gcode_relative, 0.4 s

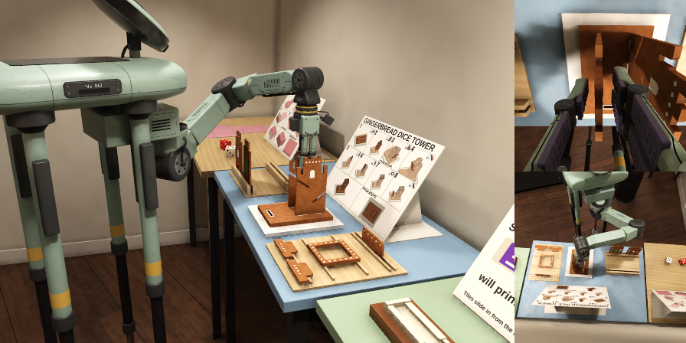R 566 -235 1031, 0 -1 -100, -38 -93 1, 26. Base. Camera -288 -1116 1418, 57 75 -32, 80 -61 1

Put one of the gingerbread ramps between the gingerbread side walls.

G91 G1 X0.0 Y-0.1 Z7.0 A-0.7 B-0.1 C0.0 S26.0
